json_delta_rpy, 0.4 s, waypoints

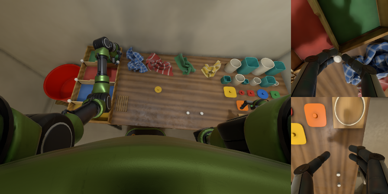R 259 -610 126, 0 0 -100, -100 -2 0, 45, tips 0 -32 146, 12 30 147, -12 30 147. L 678 216 91, 2 2 -100, 83 -56 0, 12, tips 0 14 145, 12 -12 147, -12 -19 147. Base. Head 0 69. Camera 89 -1 836, 36 0 -93, 0 -100 0

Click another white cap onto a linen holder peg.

{"right": {"position": {"x": 0.3, "y": -0.2, "z": -0.2}, "thumb": {"thumb_x": 0.0, "thumb_y": -0.3, "thumb_z": 0.0}, "index": {"index_x": 0.0, "index_y": -0.3, "index_z": -0.1}, "middle": {"middle_x": 0.0, "middle_y": -0.3, "middle_z": -0.1}}, "left": {"position": {"x": 0.1, "y": -0.6, "z": -6.0}, "rotation": {"roll": 0.0, "pitch": 0.3, "yaw": 0.0}, "grip": 0.00, "thumb": {"thumb_x": 0.0, "thumb_y": -3.7, "thumb_z": -0.6}, "index": {"index_x": 0.0, "index_y": 2.3, "index_z": -0.7}, "middle": {"middle_x": 0.0, "middle_y": 4.5, "middle_z": -1.1}}, "head": {"pan": 0.0, "tilt": -0.1}}
